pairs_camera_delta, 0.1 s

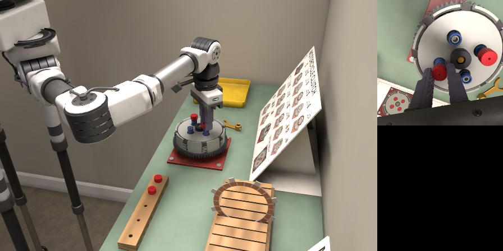R 52 -6 1078, 4 85 53, -42 -47 78, 20. Base. Camera 685, -3 -85 -53

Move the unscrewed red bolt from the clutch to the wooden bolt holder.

position x=-1 y=-2 z=+0 rotation rx=-0.1 ry=-4.5 rz=-2.2 grip=-20 | base forward=+0 left=+0 turn_left=+0.0
